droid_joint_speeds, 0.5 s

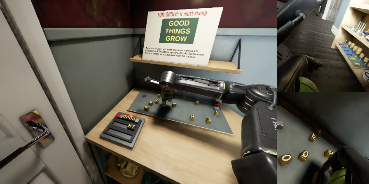R joints 108 66 -104 105 61 -90 89, 501 -412 910, 0 1 -100, 62 -78 0, 9, tips 15 30 124, 16 63 125, 7 44 65, -10 41 57, -21 41 52. L joints 20 0 128 35 62 67 35, -62 380 401, -65 52 -56, 66 75 -6, 96, tips 15 12 123, 21 -106 124, 4 -106 125, -13 -107 122, -28 -104 102. Torso joints 304. Base. Head -26 31. Camera 101 -41 1297, 77 -38 -51, -44 -90 0

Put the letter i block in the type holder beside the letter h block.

[0.09, -0.36, 0.06, 0.27, 0.20, -0.31, 0.47, 1.00, 0.002, 0.003, -0.002, 0.001, -0.004, -0.002, 0.000, 0.002, -0.002, -0.002, 0.001, -0.001, -0.001, 0.002, -0.002, 0.00, 0.00, 0.00, -0.01, 0.00, 0.00, 0.01, 0.00, 0.000, 0.000, 0.000, 0.000, 0.000, 0.000, 0.000, 0.000, 0.000, 0.000, 0.000, 0.000, 0.000, 0.000, 0.000, 0.001, 0.000, 0.000, 0.000, 0.00, 0.00]
